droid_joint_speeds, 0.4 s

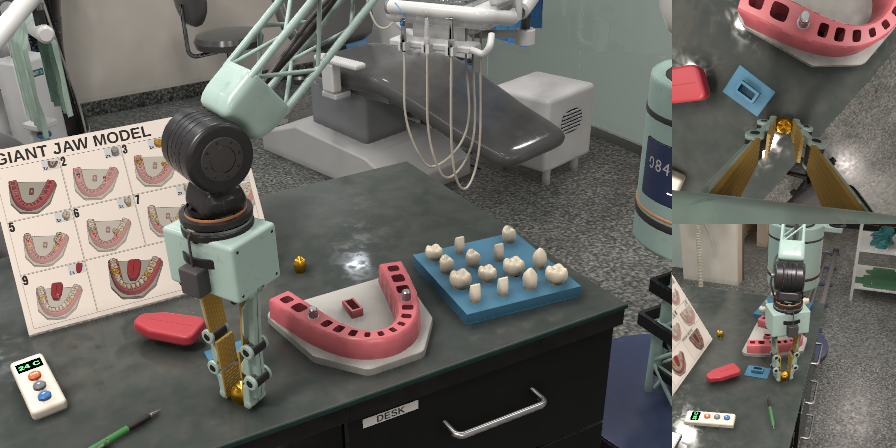R joints -8 68 61 0 51 158, 1032 143 29, 0 0 -100, -49 87 0, 30. Torso joints 155. Base. Camera 1235 996 689, -35 -83 -45, -91 42 -6

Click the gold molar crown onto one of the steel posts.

[0.00, -0.05, 0.01, 0.00, 0.03, 0.00, 1.00, 0.000, 0.000, 0.000, 0.000]
